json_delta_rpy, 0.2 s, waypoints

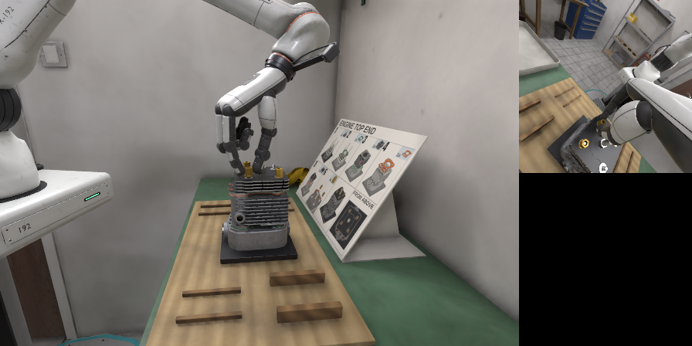R 565 108 1007, 0 0 -100, -83 -55 0, 3, tips 21 48 177, 22 84 178, 9 62 105, -14 57 94, -30 55 84. Base. Camera 686 -410 1144, -18 94 -28, 98 18 -1

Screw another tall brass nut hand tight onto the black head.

{"arm": {"position": {"x": -1.2, "y": -0.3, "z": 0.1}, "rotation": {"roll": 0.0, "pitch": 0.1, "yaw": -12.9}, "grip": 0.00, "thumb": {"thumb_x": 0.1, "thumb_y": 3.4, "thumb_z": -0.1}, "index": {"index_x": 0.0, "index_y": -1.2, "index_z": 0.1}, "middle": {"middle_x": -1.0, "middle_y": -0.1, "middle_z": -0.1}, "ring": {"ring_x": 0.0, "ring_y": -0.5, "ring_z": -0.5}, "little": {"little_x": 0.0, "little_y": 1.0, "little_z": -0.5}}}
